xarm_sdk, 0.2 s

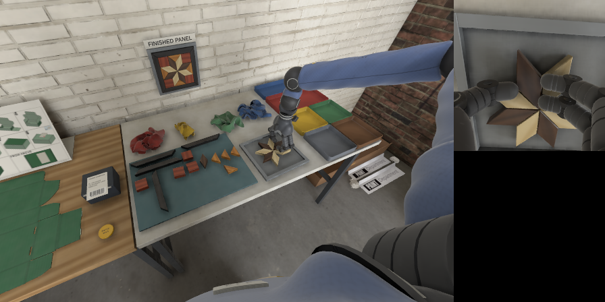R 695 -493 829, 0 0 -100, -99 -15 0, 26, tips 0 -26 160, 15 23 160, -15 23 160. Camera 131 -34 1541, 63 -21 -74, -31 -95 0
arm.set_servo_cartesian([694.5, -492.9, 828.8, 179.8, 0.1, -81.5])
arm.set_gripper_position(147)
arm.move_thumb(0.0, -25.8, 159.6)
arm.move_index(15.2, 23.2, 160.2)
arm.move_middle(-15.2, 22.9, 160.3)

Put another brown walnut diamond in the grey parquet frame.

arm.set_servo_cartesian([693.1, -489.6, 826.2, 179.9, 0.1, -81.5])
arm.set_gripper_position(65)
arm.move_thumb(0.0, -9.8, 150.6)
arm.move_index(15.2, 11.1, 154.2)
arm.move_middle(-15.2, 9.9, 154.2)
